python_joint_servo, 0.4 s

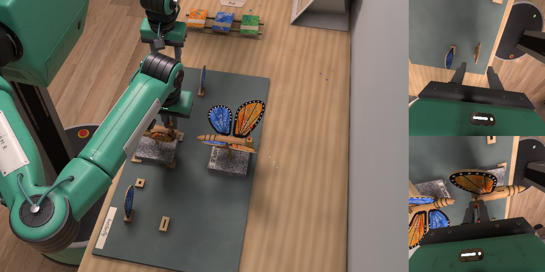R joints 80 45 -79 123 -91 90 -16, 465 -137 131, -2 14 -99, -100 -6 1, 11. L joints 89 28 -86 128 92 -96 14, 391 65 147, 0 6 -100, -100 -6 0, 50. Torso joints 583. Camera 738 -798 1015, -17 58 -80, 97 26 -1
right.servo_j([1.394, 0.784, -1.376, 2.145, -1.592, 1.566, -0.284])
right.gripper.move(0.011)
left.servo_j([1.548, 0.488, -1.507, 2.236, 1.597, -1.684, 0.242])
left.gripper.move(0.050)
torso.move(0.583)

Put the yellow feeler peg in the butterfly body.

right.servo_j([1.390, 0.784, -1.378, 2.146, -1.598, 1.563, -0.285])
right.gripper.move(0.000)
